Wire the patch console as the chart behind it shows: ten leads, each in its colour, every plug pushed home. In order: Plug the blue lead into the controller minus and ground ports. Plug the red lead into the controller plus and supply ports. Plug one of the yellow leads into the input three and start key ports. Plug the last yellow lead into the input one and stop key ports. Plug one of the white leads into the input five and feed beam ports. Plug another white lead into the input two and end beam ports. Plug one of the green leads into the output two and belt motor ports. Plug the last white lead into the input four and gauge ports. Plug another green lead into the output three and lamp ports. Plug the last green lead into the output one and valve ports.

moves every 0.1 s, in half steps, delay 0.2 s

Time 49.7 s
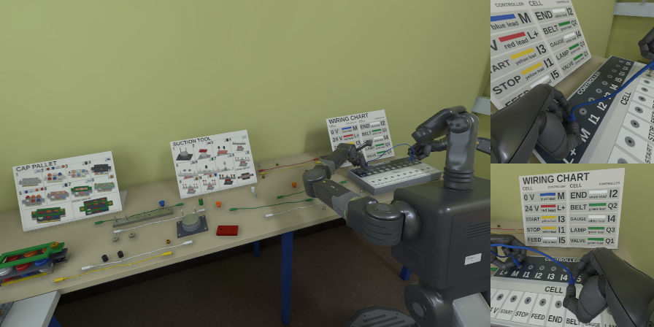C528 R708650526436577493489500599002t518534606i518556608m507545563r490543556l478542551e780627437 L657665532555582483468502405003t518467607i518443608m506455563r490457556l478458550e569636460

L498476498t500504500i500497499
L498484498t500502500i500496500m500501502r500501502l500501501
Lt499499499i499496500m500501506r500502504l500501503
L498498498l501502506
Lt500498500m500500506r500501506l501501504
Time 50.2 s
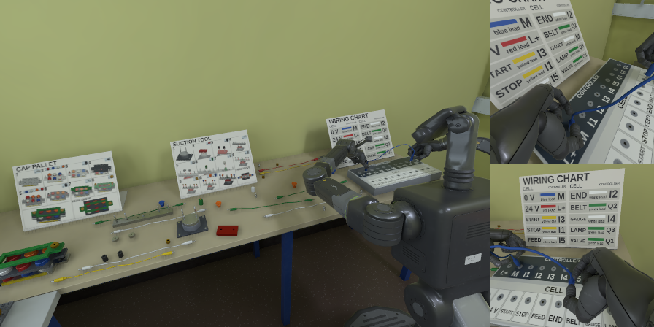C528 R708649526436577493489500599002t518534606i518556608m507545563r490543556l478542551e780627437 L657660532556581481468501405008t518471607i519439608m506456564r490458557l478458551e569634460

Lm500500506
Lm500500505r500500504l501501503
Lt500495500i501505500m500500504r500500504l501501504
hold
hold
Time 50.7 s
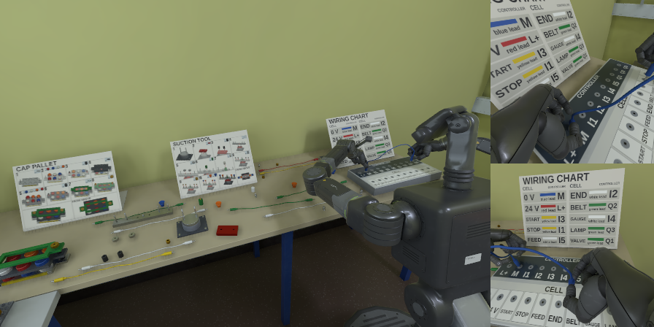C528 R708649526436577493489500599002t518534606i518556608m507545563r490543556l478542551e780627437 L657661532556581481468501405007t518469607i518437608m506456573r490459564l479461557e569634460

Li500505500
L498500498
L498504498t500499500i500505500
L498506498t500498500i501505500
L498510496498498500500t500500499i501502499
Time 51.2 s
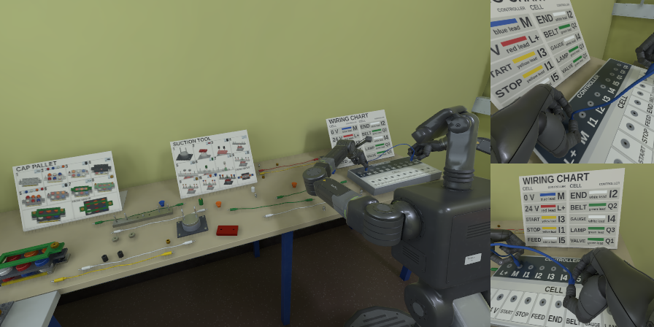C528 R708649526436577493489500599002t518534606i518556608m507545563r490543556l478542551e780627437 L657661532556581481468501405000t518464606i519444608m507456574r490459566l479461560e569634460

L498514496t500495497i501506496m500500498r500500498l500500498
L498518498t500491495i501509494m500500497r500500497
L498520498t500489495i501510495l501500497
L500524496m500500497r500500497l501499497
L500526496m500500497r500500497
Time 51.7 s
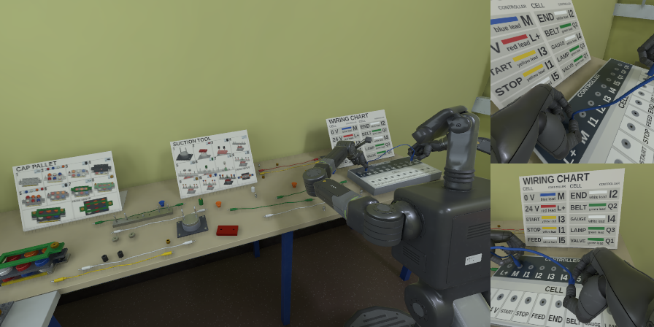C528 R708649525436577493489500599002t518534606i518556608m507545563r490543556l478542551e780627437 L657662532557580482469501405000t519464606i519446607m507456572r490459564l479461558e569635460

L500526496m500500497l500500498
L498522496m500500497r500500497l500500498
hold
L498522496m500500497r500499497l500499498
hold
Lm500500497r500499498l500499498
L498520496t499491496i501508496m500500499r500500499l500500499
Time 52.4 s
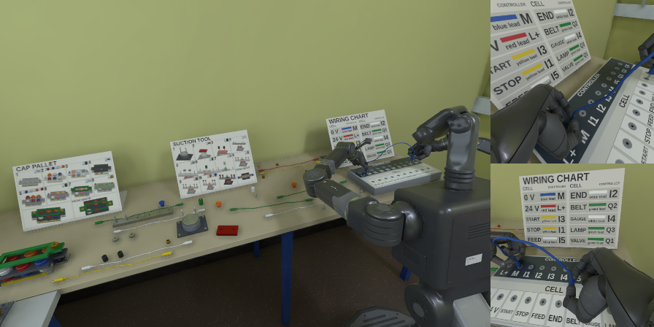C528 R708650525436577493489500599002t518534606i518556608m507545563r490543556l478542551e780627437 L657663532557580482469501405000t519464605i519446607m507456566r490459559l479460553e569636460

R496496498 L498518496t499497499i500501499m500500503r500500502l500500502
R492496496 L498514496t498504501i499492500m500500507r500501506l500501504e500498500
R490496496 L498510496t498508503i499489501m500500505l501502507
R490498496 L496504496t497510504i498488502
R490498494 L496498496t497510504m499500502r500500502
R490496492 L498490496t497507501i500498500m499500504r500500502
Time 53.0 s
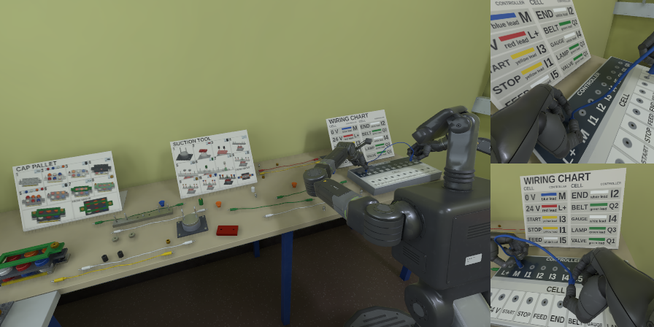C528 R707650525436577493489500599002t518534606i518556608m507545563r490543556l478542551e780627437 L658663532556581481469500405004t520466604i518437607m507456570r490460563l479461557e569635460

R492494492500500500500 L496480498t500500499i500501500r500500502
R492496494 L490480500m500500502
R490498496 L484482502t501498499
R488498496t500502499i501494496 L478474504
R490498494 L474464506t500499500
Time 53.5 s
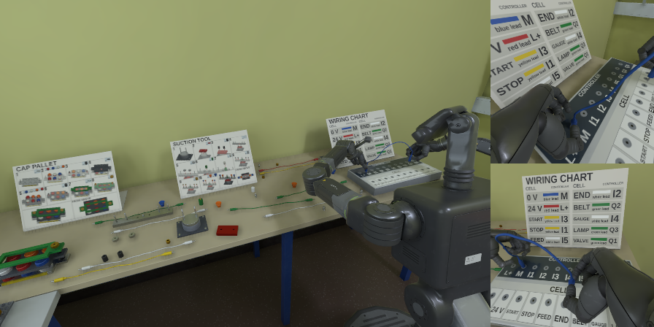C528 R705649524436577493489500599002t518534606i518556608m507545563r490543556l478542551e780627437 L656661532556581481469500405013t517473607i517434608m506457574r490460565l479461559e569634460

R482498490 L470452506
R466496484500500498500 L468442506
R444496478502500496500 L472432506
R428494473504500494500e486498528 L482418504e506454504
R420494469504500494500 L492414496e508448504
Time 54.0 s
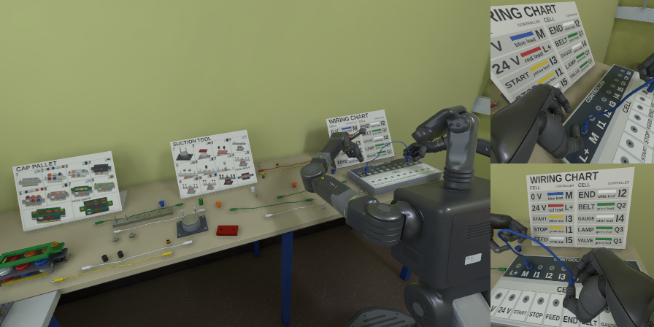C528 R699649522437577493489500599002t518534606i519556608m507545563r490543556l478542551e779627438 L649650535556581481469500405011t517472607i517434608m506457574r490460566l479461559e566630460

R416494469502500494500 L494410490e506450500
R416496469502500494500 L486420478500496500500e488460490
R416494469502500494500 L472432462500488498500
R416494467504500492500 L458450446500484498500
R414496467504500492500 L450472432500480496500
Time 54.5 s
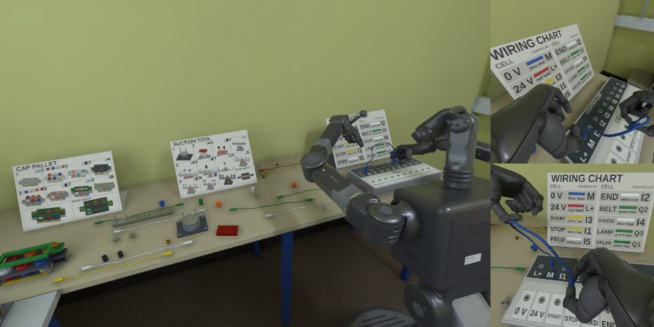C528 R678649515441581495489498599002t518534606i519556608m507545563r490543556l478542551e774627448 L646628532557581483471500404011t517472607i517434608m506457574r490460566l479461559e566617460

R418498469502500494500 L447488428500480496500
R422504471502498494500 L445492426500480496500
R438514476 L447492426498480496500e428490441
R464524484502500498500 L447494426498480496500e434490438
R486530492 L447494424498478498500
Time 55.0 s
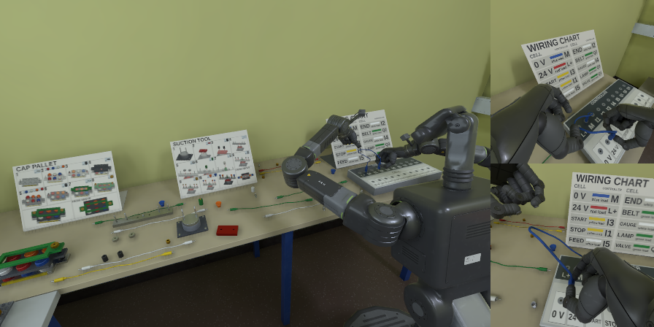C528 R657649508446584496488496599002t518534606i519556608m507545563r490543556l478542551e762628463 L632623516562579494489501401011t517472607i517434608m506457574r490460566l479461559e545615448

R498534496 L447494424500478498500
R500530498 L452494432500482498500
R500526498 L460496444498486498500
R500516498 L474496464498490498500
L488496482
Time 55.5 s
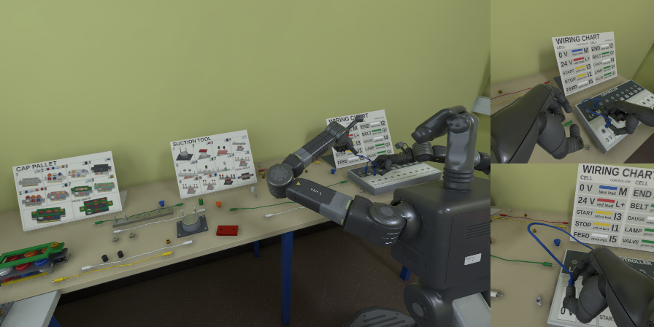C528 R654657507446584497488496599002t518534606i519556608m507545563r490543556l478542551e759632466 L619622498564577506508501400011t517472607i517434608m506457574r490460566l479461559e529613431

hold
R500498498
hold
R500498498
hold
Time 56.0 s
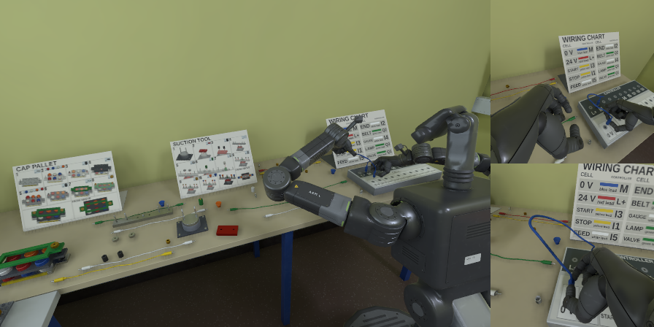C528 R654659507446584497488496599002t518534606i519556608m507545563r490543556l478542551e759633466 L617621495564576507511500401011t517472607i517434608m506457574r490460566l479461559e526614427

R502500500 L502500498
hold
hold
hold
R500504496t500504498
R500508494t501505497i502493496
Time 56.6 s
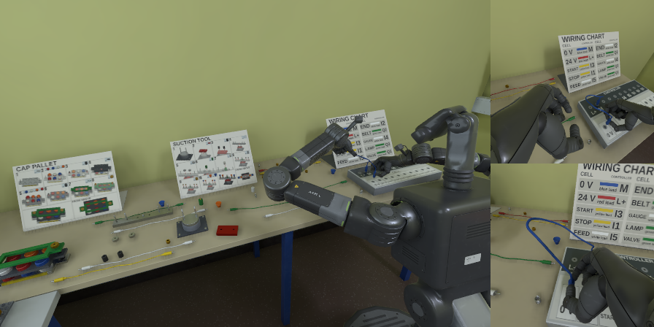C528 R654659507446584497488496599002t518534606i519556608m507545563r490543556l478542551e759633465 L617621495564576507511500401011t517472607i517434608m506457574r490460566l479461559e526614427

R500510494
R500506496t501506497i502492496
R500504498
R500504498
R500504498
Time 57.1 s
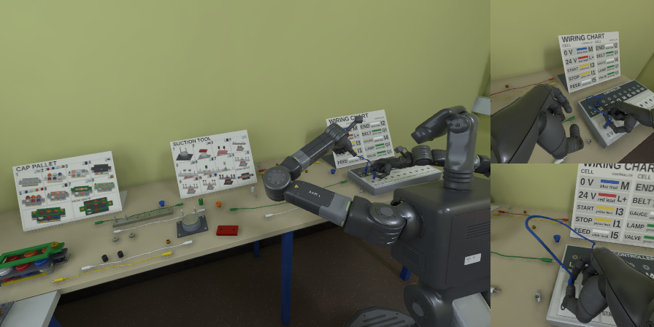C528 R654661506446584497488496599002t518534606i520556608m507545563r490543556l478542551e760634465 L617621495564576507511500401011t517472607i517434608m506457574r490460566l479461559e526614427

R500504498
hold
hold
hold
hold
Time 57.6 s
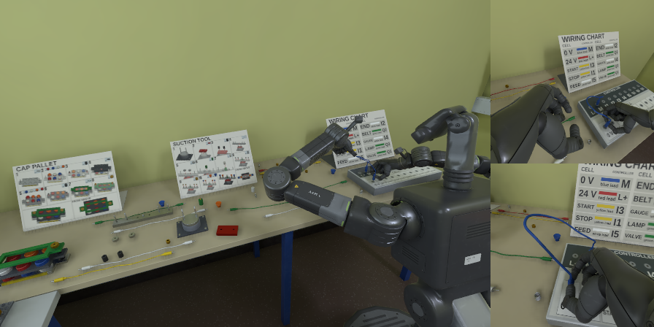C528 R654663506446584497488496599002t518534606i520556608m507545563r490543556l478542551e760635465 L617621495564576507511500401011t517472607i517434608m506457574r490460566l479461559e526614427

hold
Rt501509496i501489494
R500500498i501489493
R500502498t501510495i499489493
R500504500i496490493
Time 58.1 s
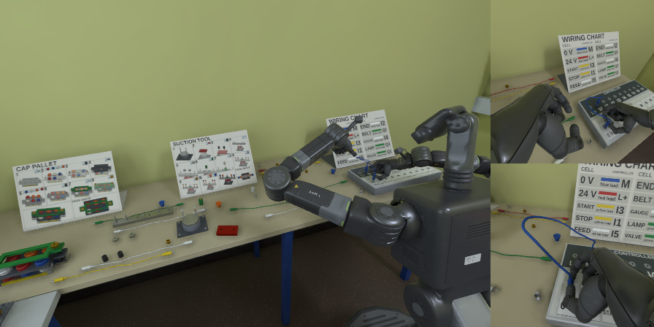C528 R654663506446584497488496599001t518534606i524555608m507545563r490543556l478542551e760635465 L617621495564576507511500401011t517472607i517434608m506457574r490460566l479461559e526614427

R500506500
R500506498498500500500
R500506496
R500508496
R500508496
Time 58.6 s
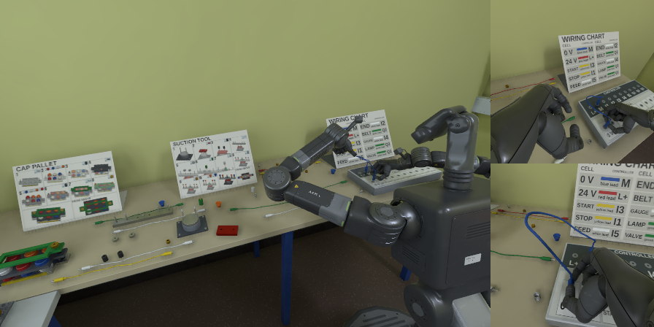C528 R654663507446584497488496599002t518534607i519556608m507545562r490543556l478542551e760635465 L617621495564576507511500401011t517472607i517434608m506457574r490460566l479461559e526614427

R500508496
hold
hold
R500500496t500505497i501494497
R500498496t501500500i500499500
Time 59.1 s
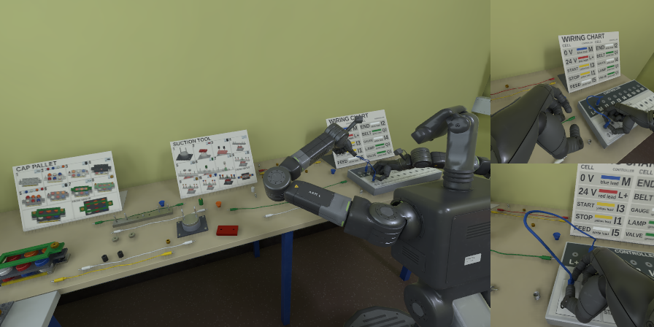C528 R654664507446584497488496599002t519534607i519556608m507545562r490543556l478542551e760636465 L617622495564576507511500401011t517472607i517434608m506457574r490460566l479461559e526614427

R500490496494500506500t500499500i500501500
R500484498490500512500t500498500i500502500
R500480498t500497500i500502499
R500480498t500496500i500503499
R498486498t499498500i499505500m500499504r500499502l500499501
R498494498t499501499m500499506r500498506l501498505
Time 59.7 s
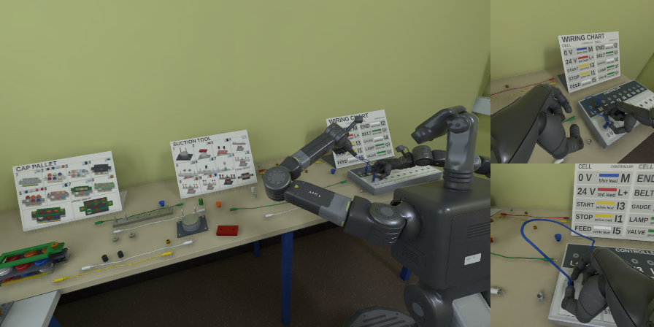C528 R654661506442581493488500599006t519531607i519558608m507545562r490543556l478542551e761635464 L617621495564576507511500401011t517472607i517434608m506457574r490460566l479461559e526614427

Rr500499504l500499504
Rm499500506r500498504l500499503
Rt500503500i501497500m499500507r500499506l501499505
R500498498498502502500t500505500i501495500
R498496498m500500503
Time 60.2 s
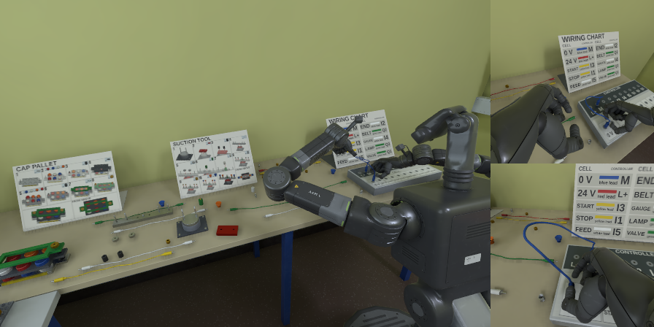C528 R654661506442581493488500599007t518531606i518563608m506544570r490540561l478540555e761635464 L617621495564576507511500401011t517472607i517434608m506457574r490460566l479461559e526614427

Ri500495500l500500501
R500498498i500495500
R500502498t499501500i500495500
R500506498t500502500i501495499e502496500
R500510498t500500501i500499499
